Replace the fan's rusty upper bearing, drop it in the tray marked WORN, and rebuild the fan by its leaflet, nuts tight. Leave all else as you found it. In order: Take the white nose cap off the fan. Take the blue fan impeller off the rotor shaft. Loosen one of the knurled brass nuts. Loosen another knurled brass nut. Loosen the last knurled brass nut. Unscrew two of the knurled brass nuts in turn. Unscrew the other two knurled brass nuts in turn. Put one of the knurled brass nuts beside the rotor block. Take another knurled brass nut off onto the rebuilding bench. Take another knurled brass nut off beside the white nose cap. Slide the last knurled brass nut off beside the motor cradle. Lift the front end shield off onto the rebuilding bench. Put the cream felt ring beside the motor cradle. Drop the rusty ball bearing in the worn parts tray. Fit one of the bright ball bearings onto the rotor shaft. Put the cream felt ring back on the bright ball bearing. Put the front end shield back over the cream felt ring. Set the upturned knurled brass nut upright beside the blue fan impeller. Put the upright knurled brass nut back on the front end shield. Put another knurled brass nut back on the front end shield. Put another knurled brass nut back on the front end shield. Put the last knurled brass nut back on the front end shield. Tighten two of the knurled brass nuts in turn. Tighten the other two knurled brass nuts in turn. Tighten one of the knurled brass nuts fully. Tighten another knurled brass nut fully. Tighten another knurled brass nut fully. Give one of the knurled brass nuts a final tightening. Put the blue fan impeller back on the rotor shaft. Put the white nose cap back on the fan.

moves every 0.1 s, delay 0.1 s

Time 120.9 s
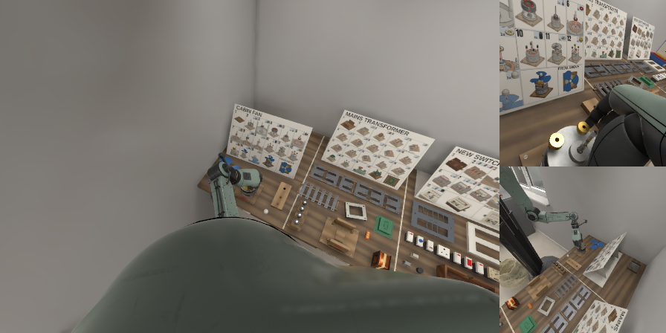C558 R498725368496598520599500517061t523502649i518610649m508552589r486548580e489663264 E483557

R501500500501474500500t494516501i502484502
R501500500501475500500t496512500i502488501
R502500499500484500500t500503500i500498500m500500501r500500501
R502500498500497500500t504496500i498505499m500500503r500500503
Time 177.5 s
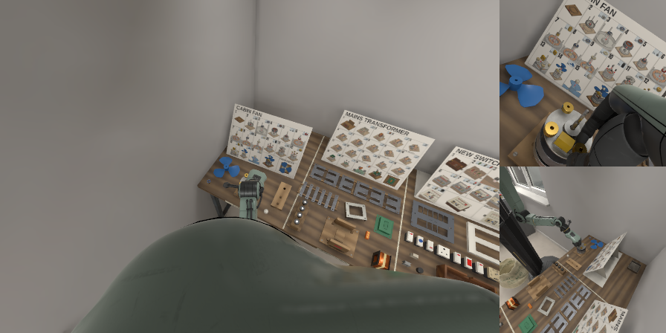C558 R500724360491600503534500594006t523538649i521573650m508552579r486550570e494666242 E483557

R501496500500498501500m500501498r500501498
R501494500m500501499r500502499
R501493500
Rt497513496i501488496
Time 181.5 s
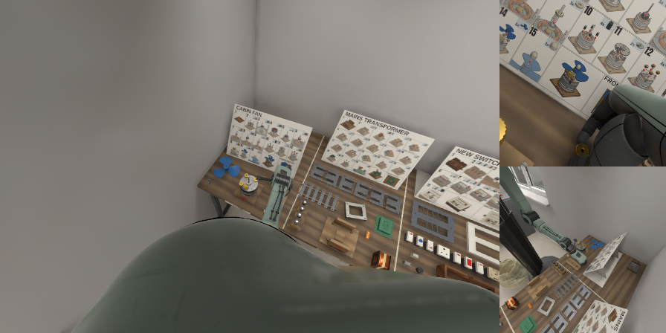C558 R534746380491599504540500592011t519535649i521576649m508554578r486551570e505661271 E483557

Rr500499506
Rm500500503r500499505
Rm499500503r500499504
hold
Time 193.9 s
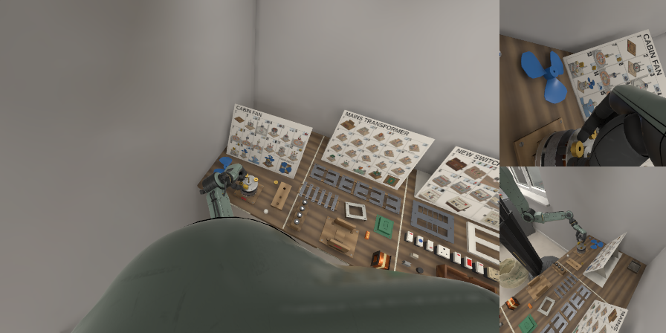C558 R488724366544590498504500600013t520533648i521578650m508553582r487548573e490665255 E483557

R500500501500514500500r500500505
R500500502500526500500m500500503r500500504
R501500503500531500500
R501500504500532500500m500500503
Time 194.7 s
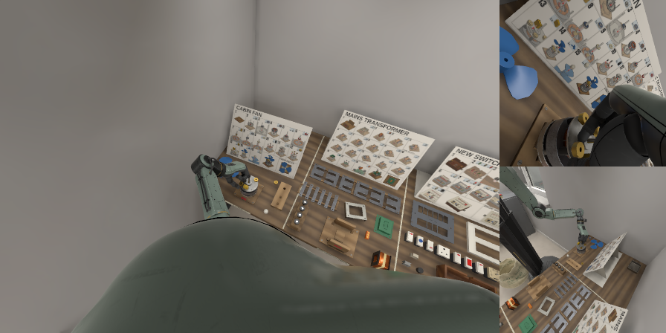C558 R488724367532590470569500573013t520533648i521578650m508552589r487548580e481658277 E483557

R501500499t499504500i500495500
Rt500506500i500495500
Ri501495500
Rt501504499i501496499
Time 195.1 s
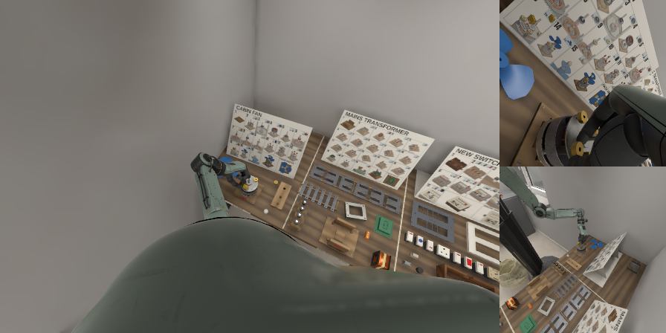C558 R488724366531590469570500571008t519536649i521574651m508552589r487548580e480657280 E483557

Rt501509497i502491497m500500497r500500497
R500500500500498500500t502513495i502487495m500499496r500500496
R500500499500486500500t501513496
R499500498500474501500t501514496i501487496m500500496r500500497
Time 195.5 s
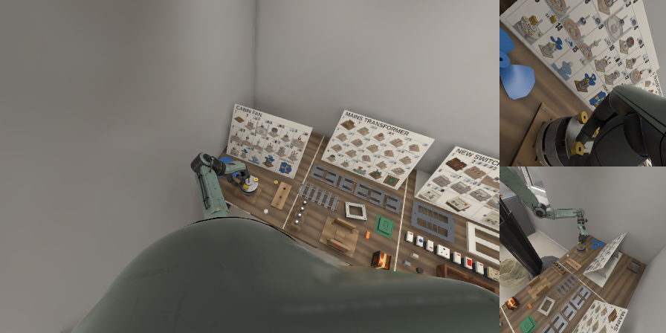C558 R488724366533590470567500574006t519537648i522572650m508552586r487548576e480658279 E483557

R498500497500469501500m500500496r500500497
R499500497501468500500t502514497m500500496r500500497
R499500497501468500500i502487496m500500496r500501497
R499500497500470500500t502510498i502490497m500500498r500500498
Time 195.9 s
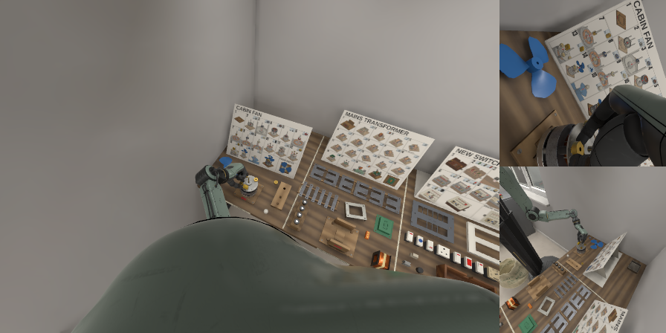C558 R488724366543590488527500596006t519538648i521573650m508552582r487548573e486663264 E483557

R500500499500481500500t500503499i500497499m500500501r500500501
Rt500500499i500501500
R500500500t499499500m500500502
Rt499499500
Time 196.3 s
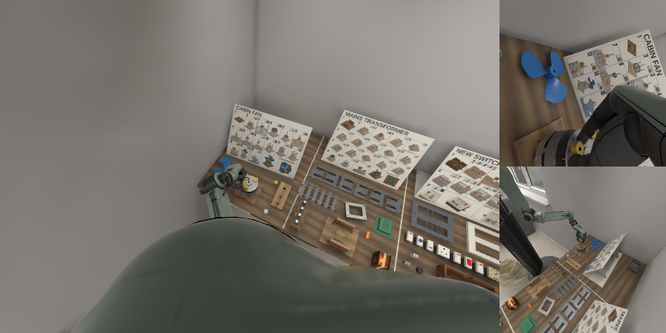C558 R488724366544590498504501600007t520537648i521575650m508552582r487549573e490665255 E483557

Rt499499500i500501500
Rt499497500i499503500
Rt499495500i499504500
Rt499494500
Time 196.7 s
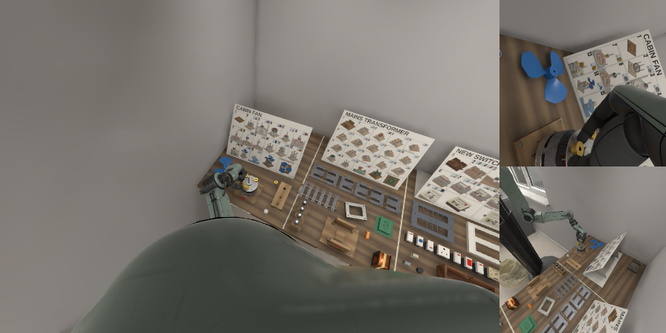C558 R488724366544590498504500600010t519535648i521576650m508552583r487549573e490665255 E483557

hold
Rt500499500i500502500m500500502r500500502
Rt501502500m500500503r500500504
R500500500500502501500r500500505
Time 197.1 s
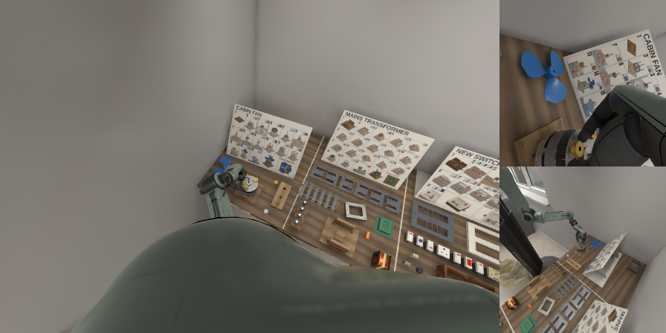C558 R488724366544590498504500600016t518530649i520579650m508552584r487549574e490665255 E483557

R500500501500514501500m499500503
R500500503500526500500r500500502
R500500504500531499500m500500503r500500501
R501500503500532499500r500500501
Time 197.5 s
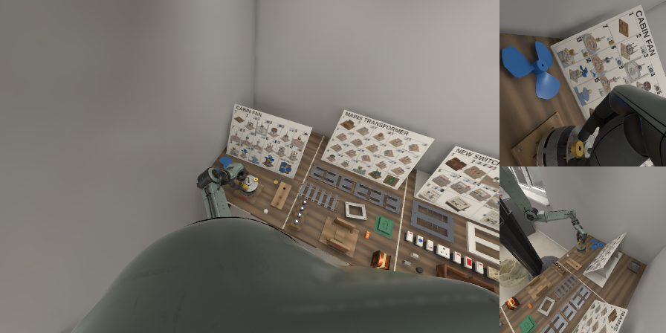C558 R488724366541590487530500595015t519532649i520580651m508552587r487549579e487664261 E483557

R501500502500532500500m500501502
R502499502499530500500t500501500i500496499
R502498501499519499500t500505500i500493500
Ri500495500
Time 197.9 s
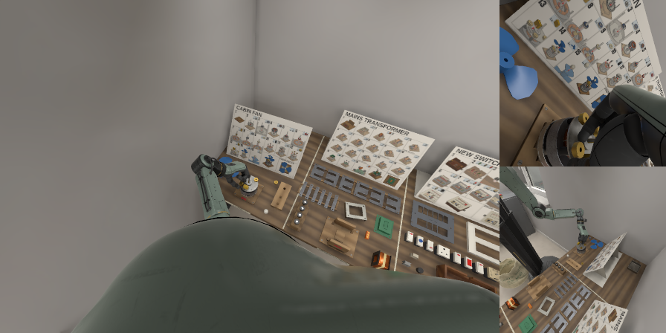C558 R488724367531590470569500573013t519533649i521578650m508552589r487549580e481659277 E483557

Rt500504500i500496500
R500500499t500499500i501494500
Rt500503499i500496499
Rt500508498i501492498m500500497r500500497
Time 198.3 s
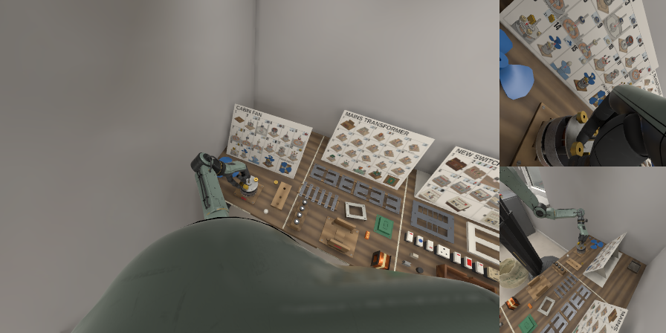C558 R488724367531590469570500571009t519535649i521573651m508553589r487549580e480657280 E483557

Rt501513497i502488496m500500496r500500496
R500500499500498500500t501513497
R499500499500486501500t502513497i502487496m500500496r500500497
R499500498500474501500m500500496r500500497
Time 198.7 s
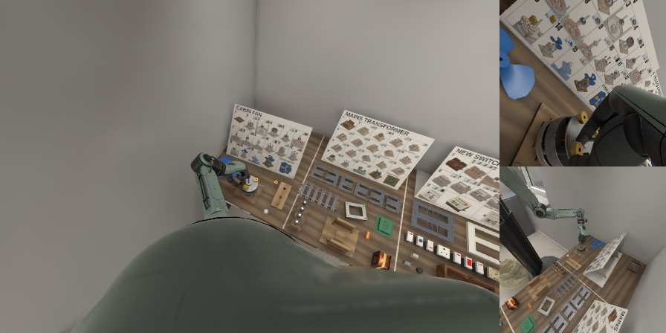C558 R488724366533590470567500574007t519537648i521572650m508553586r487549576e480658279 E483557

R499500497500469500500r500500497
R499501497501468500500m500500496r500501497
R499501497501468500500m500500496r500501497
R499500497500470500500t501510497i502490497m500500498r500500498
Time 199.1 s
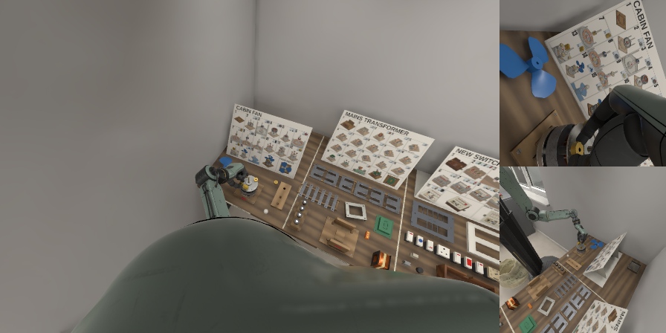C558 R488724366543590488527500596007t520537649i521572650m508553581r487549572e486663264 E483557

R500500499500481501500t500503499i500497499m500500501r500499501
R500500500t500499500i500501500m500500502
Rm500500502
Rt500499500r500500501
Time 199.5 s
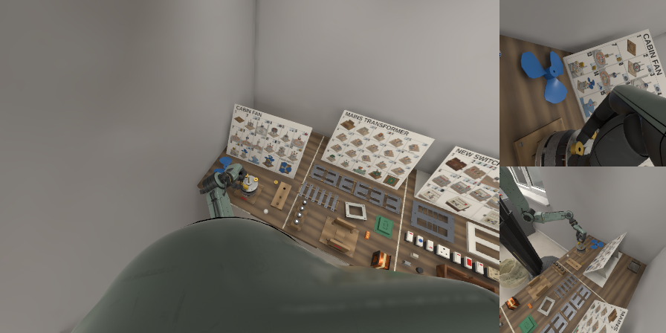C558 R488724366544590498504501600008t520536649i521574651m508553581r487549572e490665255 E483557

Rt500499500i500501500m500500501
Rt500497500i500503500
Rt500495500i499507499m500500502r500500502
Rt500495500i499505500m500499504r500500504
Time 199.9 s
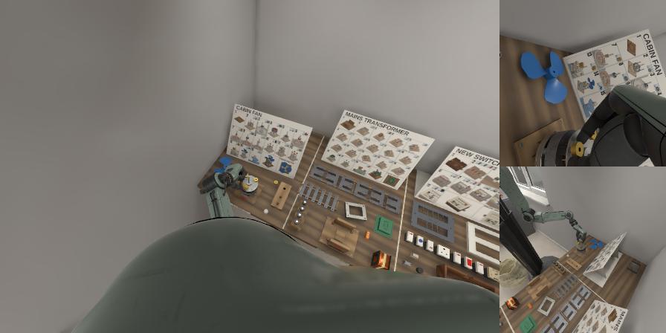C558 R488724366544590498505500600011t520534649i521576650m508553582r487549573e490665255 E483557

R500500500t500498500i499503500m500498505r500500505
R500500500500502500500t500501500m500499504r500500504
R500500501500513500500t500502500m500500503r500500503
R501500502500526500500
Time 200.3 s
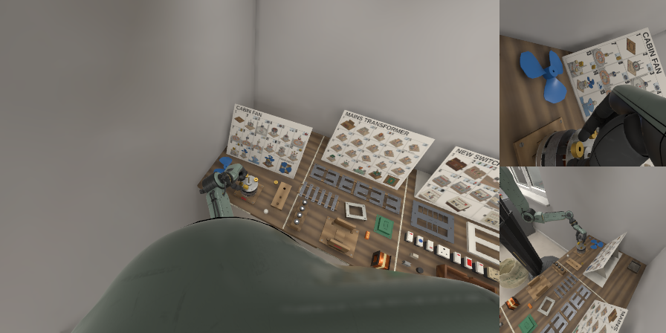C558 R488724366543590496509500600016t520531649i520580650m508551587r487548578e490665255 E483557

R501500503500531499500m500501502
R500500503500532499500
R501500503499532500500
R502499502499530500500t500501500i501497500
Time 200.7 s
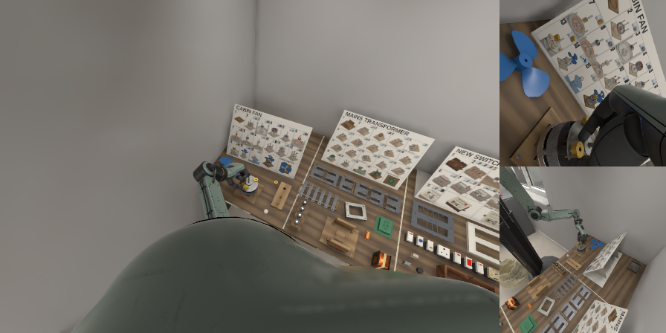C558 R488724366537590477552500585015t520532649i520580650m508552589r487548579e484662268 E483557

R501498501500519499500t500505500i501494500
Ri500495500
R501500499499501500500t500504500i500495500
Rt499499500i500494500
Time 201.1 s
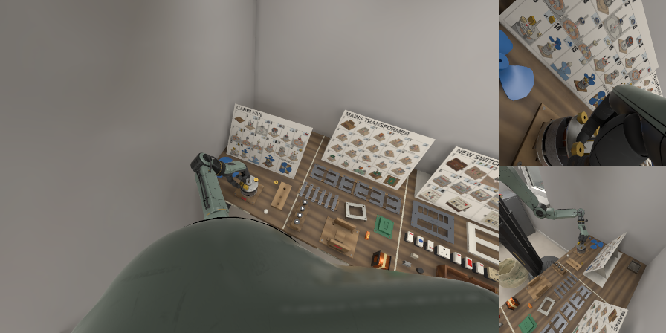C558 R488724366531590469570500571009t520536649i521575650m508552589r487548579e480658279 E483557

Rt500504499i501495499
Rt500509497i501492497m500500497r500500497
Rt501514496i502489495m500500496r500500496
R500500499500498500500i502489496
